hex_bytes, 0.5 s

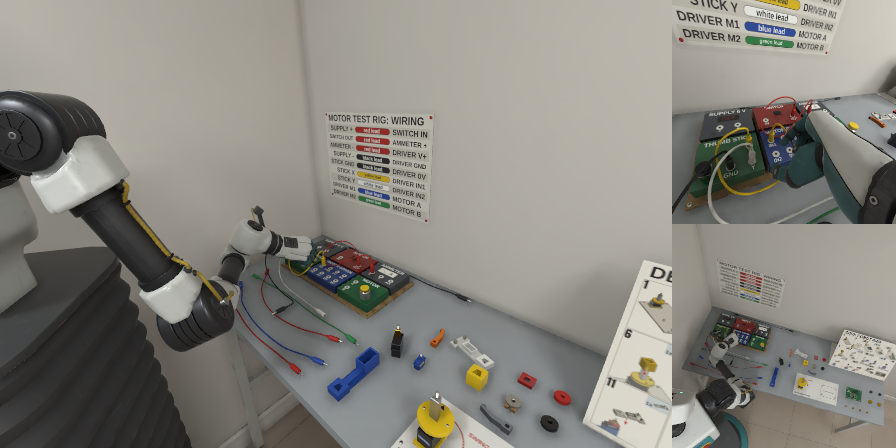R -130 494 868, 10 86 51, 99 -15 7, 18, tips 15 24 124, 15 70 126, 6 43 73, -10 40 66, -21 39 60. Base. Camera 580, -3 41 91, 100 7 0

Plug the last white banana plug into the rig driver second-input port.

62D86570A80749857BD13800800800800800800800800800800800800800800800800800800
